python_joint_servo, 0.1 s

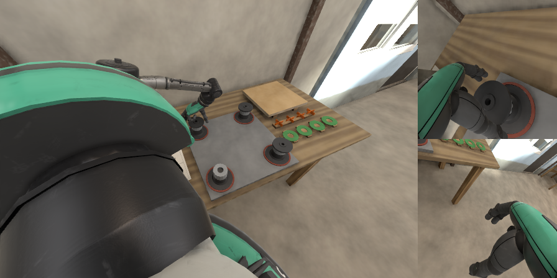R joints 26 106 -39 126 92 -32 3, 401 -337 217, 1 1 -100, 91 42 1, 84, tips 15 -3 124, 24 96 125, 6 96 125, -10 40 66, -22 39 59. L joints 55 78 -74 89 63 -99 147, 341 554 89, -1 -3 -100, 69 -72 1, 96, tips 15 12 123, 24 -106 124, 6 -106 125, -10 -40 66, -21 -39 59. Torso joints 315. Base. Head 52 48. Camera 73 62 589, 37 53 -76, 79 -61 -5
right.servo_j([0.461, 1.851, -0.682, 2.194, 1.599, -0.556, 0.060])
right.gripper.move(0.084)
right.move_thumb(0.015, -0.003, 0.124)
right.move_index(0.024, 0.096, 0.125)
right.move_middle(0.006, 0.096, 0.125)
right.move_ring(-0.010, 0.040, 0.066)
right.move_little(-0.022, 0.039, 0.059)
left.servo_j([0.962, 1.367, -1.296, 1.552, 1.106, -1.728, 2.557])
left.gripper.move(0.096)
left.move_thumb(0.015, 0.012, 0.123)
left.move_index(0.024, -0.106, 0.124)
left.move_middle(0.006, -0.106, 0.125)
left.move_ring(-0.010, -0.040, 0.066)
left.move_little(-0.021, -0.039, 0.059)
torso.move(0.315)
base.move(0.000, 0.000, 0.000)
head.move(0.909, 0.836)

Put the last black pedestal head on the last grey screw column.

right.gripper.move(0.085)
right.move_middle(0.006, 0.097, 0.125)
right.move_ring(-0.010, 0.041, 0.065)
right.move_little(-0.021, 0.039, 0.059)
left.servo_j([0.972, 1.384, -1.285, 1.576, 1.112, -1.750, 2.555])
left.move_thumb(0.015, 0.012, 0.122)
left.move_middle(0.006, -0.107, 0.125)
